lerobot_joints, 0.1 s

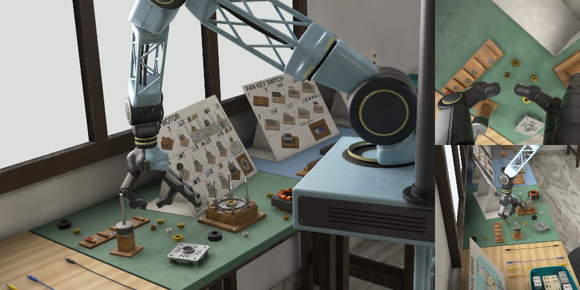R joints -12 53 -32 103 44 38 103, 709 -138 869, 0 0 -100, -87 -50 0, 25, tips 0 -25 158, 30 124 158, 0 23 160, -30 124 157. Torso joints 580. Base. Camera -184 1257 1524, 42 -86 -29, -90 -42 -6
{"j1.pos": -11.9, "j2.pos": 53.0, "j3.pos": -32.4, "j4.pos": 102.8, "j5.pos": 44.4, "j6.pos": 37.7, "j7.pos": 103.4, "grip.pos": 16, "thumb_x.pos": 0.0, "thumb_y.pos": -25.4, "thumb_z.pos": 158.0, "index_x.pos": 30.3, "index_y.pos": 123.9, "index_z.pos": 157.8, "middle_x.pos": 0.0, "middle_y.pos": 22.7, "middle_z.pos": 159.8, "ring_x.pos": -30.3, "ring_y.pos": 124.4, "ring_z.pos": 156.9, "t1.pos": 579.9, "forward.pos": 0.0, "left.pos": 0.0, "turn_left.pos": 0.0}

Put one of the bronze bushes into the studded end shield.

{"j1.pos": -11.0, "j2.pos": 54.0, "j3.pos": -31.1, "j4.pos": 102.4, "j5.pos": 44.7, "j6.pos": 36.4, "j7.pos": 101.2, "grip.pos": 16, "thumb_x.pos": 0.0, "thumb_y.pos": -25.0, "thumb_z.pos": 157.9, "index_x.pos": 30.3, "index_y.pos": 125.3, "index_z.pos": 157.0, "middle_x.pos": 0.0, "middle_y.pos": 22.6, "middle_z.pos": 160.1, "ring_x.pos": -30.3, "ring_y.pos": 124.5, "ring_z.pos": 157.6, "t1.pos": 579.9, "forward.pos": 0.2, "left.pos": 0.0, "turn_left.pos": 0.0}
